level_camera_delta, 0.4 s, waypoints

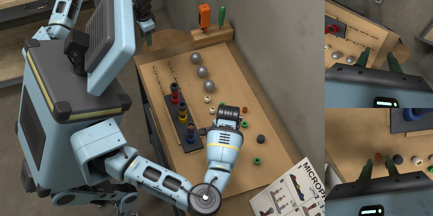R 153 1224 643, 0 100 -1, -40 1 92, 38. L -137 1082 1082, 0 100 0, -47 0 88, 50. Base. Camera 1291, -5 83 56, 100 6 0

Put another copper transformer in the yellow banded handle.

R503525497 L500500500 B500500500
